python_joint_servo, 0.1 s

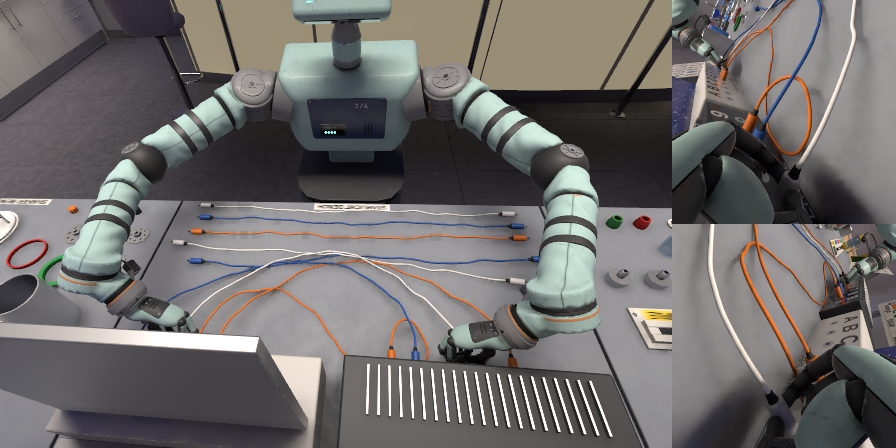R joints 72 62 -48 66 134 -79 -64, 649 -290 37, 35 0 -94, 0 100 0, 3, tips 15 27 91, 15 49 91, 5 37 53. L joints 82 57 -61 63 139 -77 -61, 652 222 38, 28 -2 -96, 6 100 0, 2, tips 16 -28 90, 15 -48 91, 5 -37 53. Torso joints 178. Base. Camera 857 60 634, -65 -10 -75, -8 99 -6
right.servo_j([1.252, 1.084, -0.839, 1.151, 2.340, -1.378, -1.109])
right.gripper.move(0.003)
right.move_thumb(0.015, 0.027, 0.091)
right.move_index(0.015, 0.049, 0.091)
right.move_middle(0.005, 0.037, 0.053)
left.servo_j([1.423, 0.994, -1.067, 1.107, 2.433, -1.348, -1.070])
left.gripper.move(0.002)
left.move_thumb(0.016, -0.028, 0.090)
left.move_index(0.015, -0.048, 0.091)
left.move_middle(0.005, -0.037, 0.053)
torso.move(0.178)
base.move(0.000, 0.000, 0.000)

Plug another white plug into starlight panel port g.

right.servo_j([1.253, 1.082, -0.840, 1.147, 2.341, -1.379, -1.111])
right.gripper.move(0.000)
right.move_thumb(0.015, 0.032, 0.089)
right.move_index(0.015, 0.044, 0.089)
left.servo_j([1.427, 0.982, -1.068, 1.089, 2.433, -1.352, -1.073])
left.gripper.move(0.000)
left.move_thumb(0.017, -0.041, 0.083)
left.move_index(0.019, -0.034, 0.082)
left.move_middle(0.005, -0.038, 0.053)
